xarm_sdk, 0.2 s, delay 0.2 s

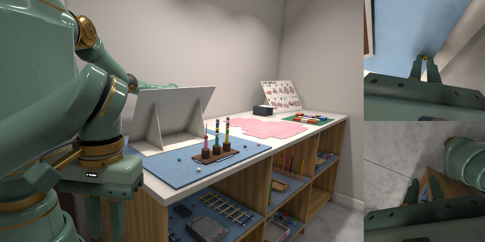R 417 -168 899, 0 0 -100, -100 -8 0, 26. L 244 783 832, 9 19 -98, -91 42 0, 13. Base. Camera 607 -412 1142, -26 94 -23, 96 27 0
right.set_servo_cartesian([416.6, -168.1, 898.8, 179.8, -0.1, -85.6])
right.set_gripper_position(198)
left.set_servo_cartesian([244.0, 783.4, 831.6, -180.0, 12.2, -114.8])
left.set_gripper_position(99)
base.move(0.0, 0.0, 0.0)

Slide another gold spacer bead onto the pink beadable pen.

right.set_servo_cartesian([416.7, -168.3, 898.8, 179.8, -0.1, -85.6])
left.set_servo_cartesian([258.8, 778.9, 868.6, -180.0, 12.2, -114.7])
left.set_gripper_position(76)
base.move(-0.1, 0.1, 0.0)
